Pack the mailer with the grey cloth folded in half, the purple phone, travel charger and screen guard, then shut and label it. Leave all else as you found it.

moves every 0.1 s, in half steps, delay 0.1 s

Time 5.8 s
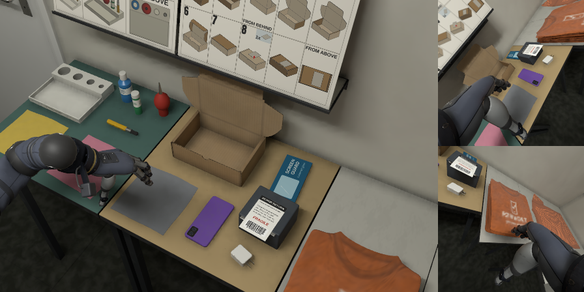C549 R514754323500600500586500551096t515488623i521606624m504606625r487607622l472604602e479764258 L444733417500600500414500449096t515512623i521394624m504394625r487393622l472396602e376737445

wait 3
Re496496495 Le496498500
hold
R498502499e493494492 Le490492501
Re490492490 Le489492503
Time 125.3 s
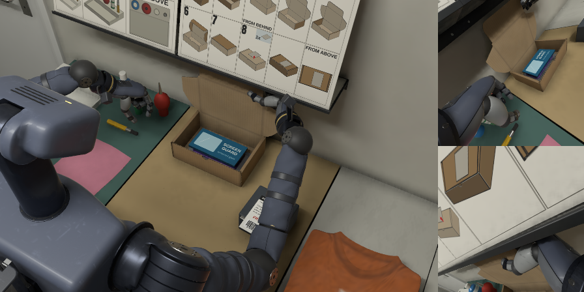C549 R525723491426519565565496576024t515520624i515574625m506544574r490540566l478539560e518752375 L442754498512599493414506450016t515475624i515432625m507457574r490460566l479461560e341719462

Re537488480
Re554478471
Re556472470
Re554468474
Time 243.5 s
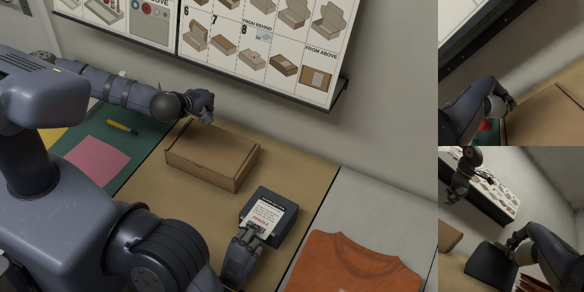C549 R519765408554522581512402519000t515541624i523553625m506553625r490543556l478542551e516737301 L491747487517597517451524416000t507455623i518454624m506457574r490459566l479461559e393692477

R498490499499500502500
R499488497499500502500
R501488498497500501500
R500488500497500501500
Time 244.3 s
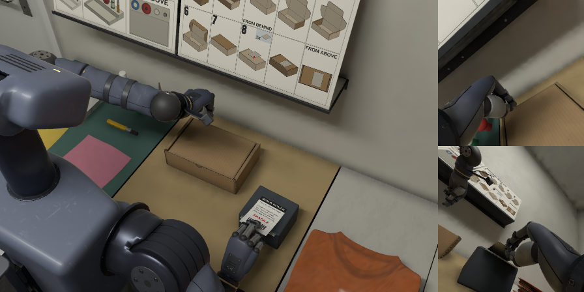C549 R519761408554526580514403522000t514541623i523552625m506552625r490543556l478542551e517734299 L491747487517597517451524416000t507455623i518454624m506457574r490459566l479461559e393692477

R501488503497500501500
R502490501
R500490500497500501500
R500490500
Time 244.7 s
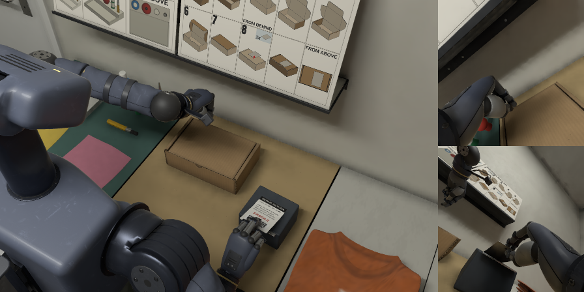C549 R519758408553528580515404524000t514541623i523552625m506552625r490543556l478542551e518733298 L491747487517597517451524416000t507455623i518454624m506457574r490459566l479461559e393692477

R502490501499500502500
R501490503498500503500
R499492502
R500494500
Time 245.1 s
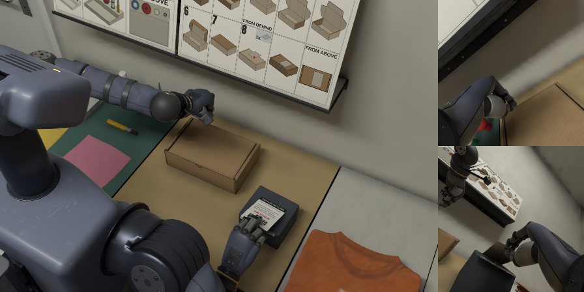C549 R519756409553530579517405525000t514541623i523552625m506552625r490543556l478542551e519732297 L491747487517597517451524416000t507455623i518454624m506457574r490459566l479461559e393692477

hold
hold
Rt501507498
hold
hold
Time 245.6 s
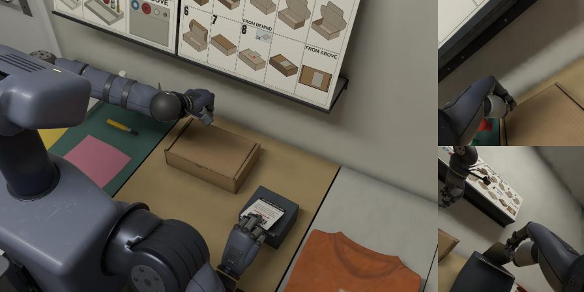C549 R519756409553531579517405526000t514541624i523552625m506552625r490543556l478542551e519731297 L491747487517597517451524416000t507455623i518454624m506457574r490459566l479461559e393692477

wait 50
Rt502508498
hold
hold
hold
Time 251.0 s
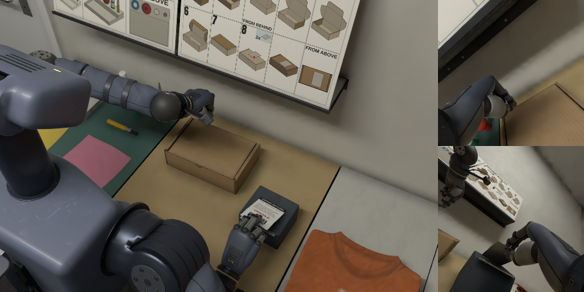C549 R519756409553531579517405526000t515541624i523553625m506552625r490543556l478542551e519731297 L491747487517597517451524416000t507455623i518454624m506457574r490459566l479461559e393692477

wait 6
R497492501
R496486502498498499500
R497482505e512492503
R494478510
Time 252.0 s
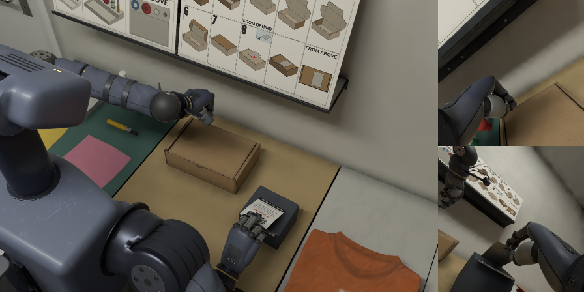C549 R519754409552531579516405526000t515541624i523553625m506552625r490543556l478542551e520731297 L491747487517597517451524416000t507455623i518454624m506457574r490459566l479461559e393692477

R490484517500498500500 L502500501497504501500
R487492523 L502500501494506503500
R483494529500498500500 L502500504494506503500
R481496537499498502500 L504500505494506503500
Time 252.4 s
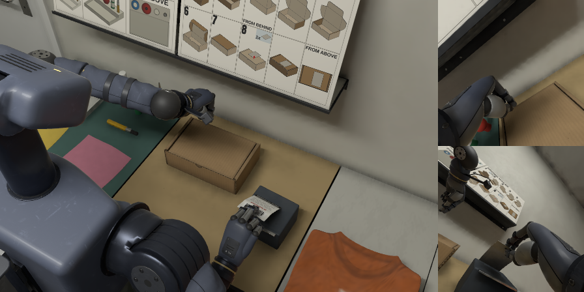C549 R517751412552531580516405527000t515541624i523553625m506552625r490543556l478542551e520732298 L492747487517598515449521416000t507455623i518454624m506457574r490459566l479461559e393691477

R478498545499498502500 L506500506493506505500
R476498553500496500500 L507500504493506505500
R474498557 L510502503493506505500
R473498558500498500500 L510502503493506505500
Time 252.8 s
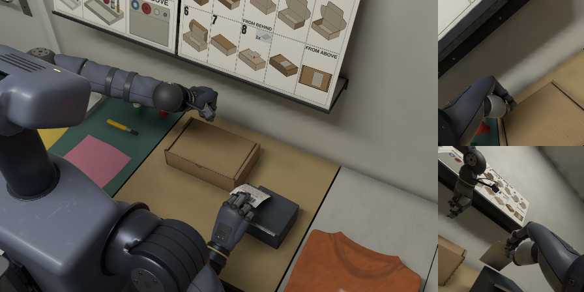C549 R512750422550531581516405527000t515541624i523553625m506552625r490543556l478542551e515739305 L493747488514599509445515418000t507455623i518454624m506457574r490459566l479461559e393690477

R472498560 L509502505493506505500
R472498560499496502500e482528552 L509500505493506505500
R473500558 L510500503494506506500
R475502555500496500500 L511502502495506504500
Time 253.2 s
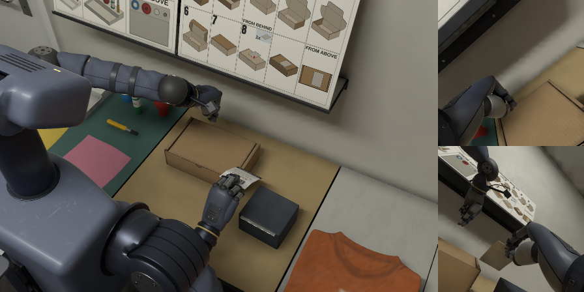C549 R506750436549532581516405527000t515541624i523553625m506552625r490543556l478542551e510746316 L495747488510599502441508420000t507455623i518454624m506457574r490459566l479461559e395689477

R476500553 L510504499495506501500
R475500555 L510508499e510496499
R474502557499498502500 L510512499497502501500
R474504557497496501500 L513512498498502503500
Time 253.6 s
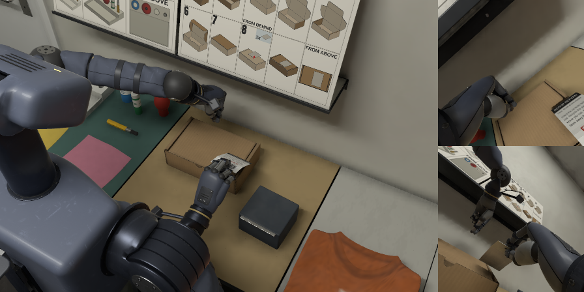C549 R501750448547532582515405528000t515541624i523553625m506552625r490543556l478542551e504751327 L497749488508600498437504422000t507455623i518454624m506457574r490459566l479461559e398688477

R476504553 L514516496498502503500
R479504548500496500500 L511516497497502501500
R480506542 L509514496497502501500
R484506535499498502500 L509510496499502502500
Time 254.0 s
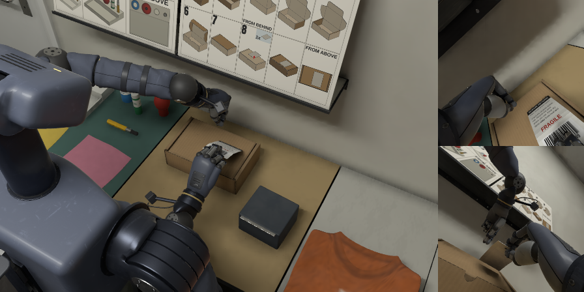C549 R495751461545532583515405529000t515541624i523553625m506552625r490543556l478542551e499754338 L500752488506600496436501423000t507455623i518454624m506457574r490459566l479461559e401689476

R488506525e496500528 L506508497
R492508518 L504508498
R495508513 L502506497
R495506509 L501504498
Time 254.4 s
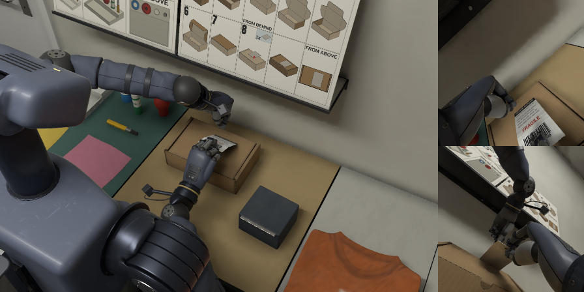C549 R493753467545533583515406529000t515541624i523553625m506552625r490543556l478542551e498754345 L501754487505600496435500424000t507455623i518454624m506457574r490459566l479461559e403690475

hold
hold
R501500498
L500500500
